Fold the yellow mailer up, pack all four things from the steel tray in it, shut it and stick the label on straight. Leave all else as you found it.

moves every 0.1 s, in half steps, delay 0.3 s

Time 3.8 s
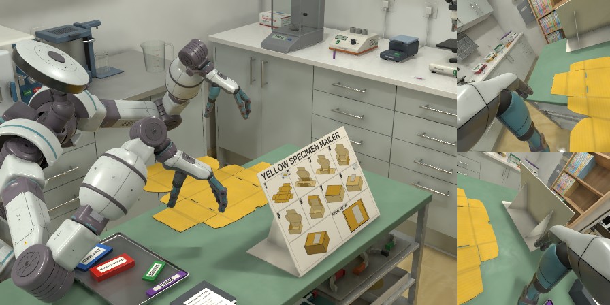C525 R473721638500600500599500490119t521487652i530630654m506630655e382730571 L494716794500600500401500510119t521513652i530370654m506370654e429743866

hold
R500496500 L500496500
R500488500e496484498 L500488500e499490498
R500478500e493470497 L500478500e497480499
R497468499e491458497 L498466501e496468501
R497460499e492454498 L497460499e496462498
R500450500e493448500 L500450500e498454497
R500444500e496444501 L500444500e499448496
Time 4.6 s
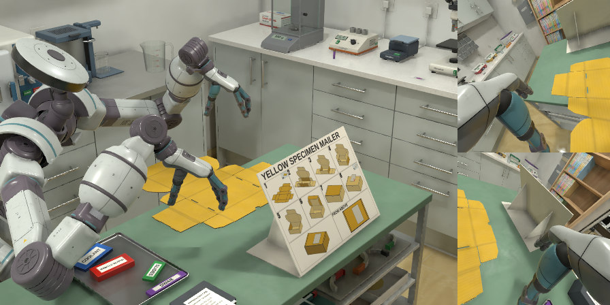C525 R473718638500600500599500490119t521487652i530630654m506630655e381725571 L494713794500600500401500510119t521513652i530370654m506370654e429740865

R500440500e498444501 L500440500e501446497
R500442500499500498500e498444501 L500444500499500498500e501448497
R500452500e496452501 L500452500e497456499
R500460500e493458500 L500460500e494460499
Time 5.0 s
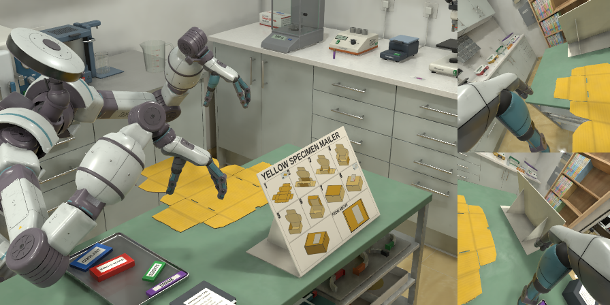C525 R473708638500600500600500490119t521487652i530630654m506630655e381714571 L494702794500600500401500510119t521513652i530370654m506370654e429729864

R500454500e496454501 L500454500e496454498
R500452500e496450501 L500454500e496452498
R500452500e496450501 L498452501e497452499
R500456500e496454501 L498456501e497456499
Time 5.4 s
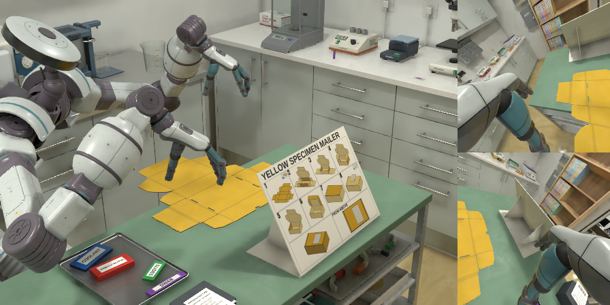C525 R473698638501600499600499490119t521487652i530630654m506630655e380704571 L494692794501600499401501510119t521513652i530370654m506370654e429720864

R500456500e496456501 L500456500e496456498
R500454500502500499500e494452502 L500454500502500499500e496454498
R500454500e491450501 L500454500e494452499
R500454500e493450500 L499454498e493452500
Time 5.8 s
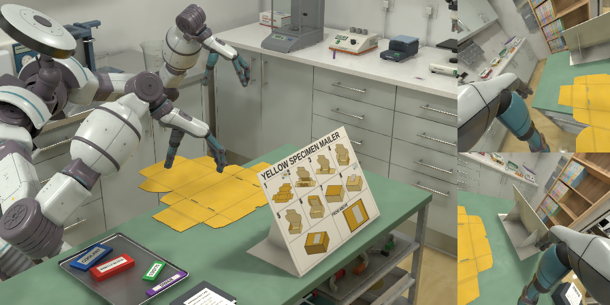C525 R473688638500600499600499490119t521487652i530630654m506630655e380695571 L493683794501600499401501510119t521513652i530370654m506370654e428711864

R498452501e494448502 L499452498e493452500
R500454500e491448501 L500454500e490452499
R500454500e489446502 L500454500e488452501
R500452500499500498500e489444502 L500452500499500498500e488448501
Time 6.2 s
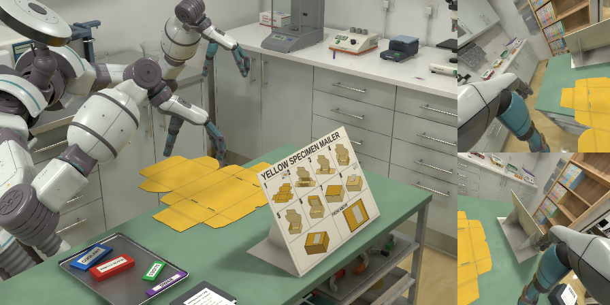C525 R473679638501600500599499490119t521487652i530630654m506630655e378685571 L493673794501600500401501510119t521513652i530370654m506370654e427701863

R498452501e489446502 L500454500e488452501
R497458499e488450503 L498458501e487454499
R500460500e488450503 L498458501e484452498
R502458499e486446504 L500456500500500500500e484450498
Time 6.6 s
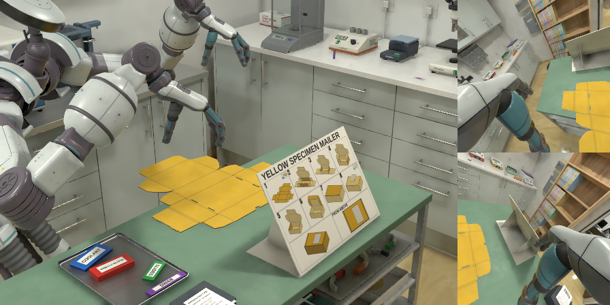C525 R473669638501600500599499490119t521487652i530630654m506630655e376674572 L493664794501600500401501510119t521513652i530370654m506370654e425691863

R500464500501500502500e483448504 L502464499e482454498
R500474500e481450503 L502474499e477460498
R502486499e481462503 L502488499501500502500e477470498
R502498499498500501500e489480502 L503500501e486486497
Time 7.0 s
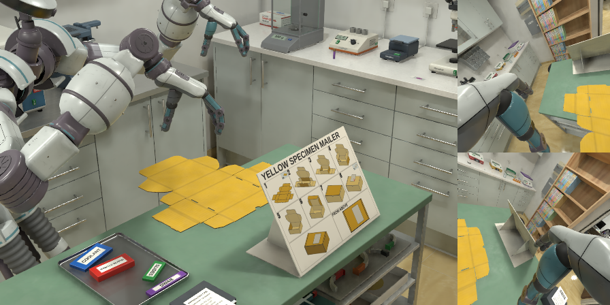C525 R473661638501600500599499490119t521487652i530630654m506630655e374663573 L493655794501600500401501510119t521513652i530370654m506370654e422681863

R503506501e498496501 L503506501499500503500
R503506501501500502500 L503504501
hold
hold
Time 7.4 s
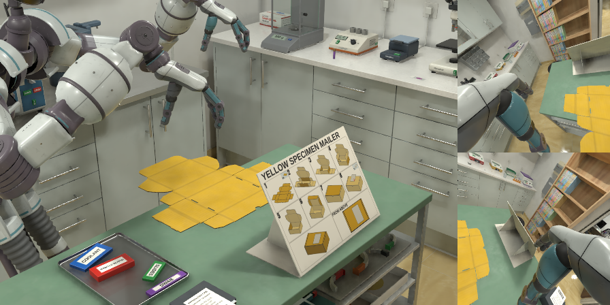C525 R473658638500600499600500490119t521487652i530630654m506630655e371658573 L494653794500600500401500510119t521513652i530370654m506370654e418678863

hold
L497498499
B500502499
B500504496
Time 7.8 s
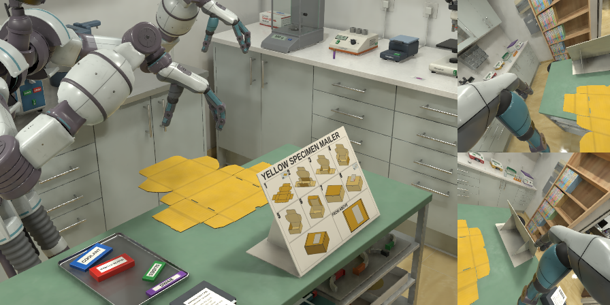C525 R473659638499600500599501490119t521487652i530630654m506630655e371658573 L494654794499600500401499510119t521513652i530370654m506370654e419678862

B501507493
B502511491
B502514489
B502517486
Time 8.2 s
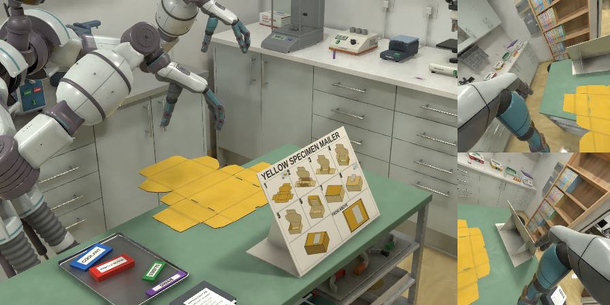C525 R473659638499600500599501489119t521487652i530630654m506630655e370658574 L494654793499600500401500511119t521513652i530370654m506370654e420678863

B502520483
B503523480
B503526478
B504528476
